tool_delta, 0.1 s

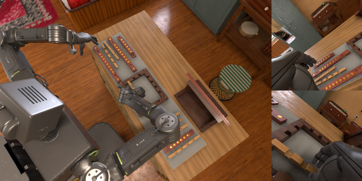R 5 997 362, -7 99 8, 84 2 54, 18, tips 11 24 105, 19 55 104, 3 55 104, -8 34 56, -18 33 50. L -246 748 524, 0 100 0, -74 0 -68, 81, tips 13 10 103, 18 -89 104, 3 -90 105, -11 -90 102, -24 -88 86. Base. Camera 1041, -1 93 36, 100 1 0

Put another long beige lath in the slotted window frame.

R486501467499492492503t501497500i501500501m502501501r500500500l500500500 L500500500 B500500500
